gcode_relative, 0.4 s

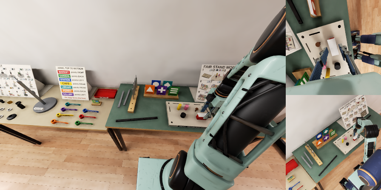R 379 -247 85, 0 0 -100, -100 0 0, 45. Base. Camera 0 140 618, 70 4 -72, 6 -100 0

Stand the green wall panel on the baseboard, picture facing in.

G91 G1 X33.7 Y22.9 Z45.8 A-0.1 B-0.1 C-0.6 S24.5
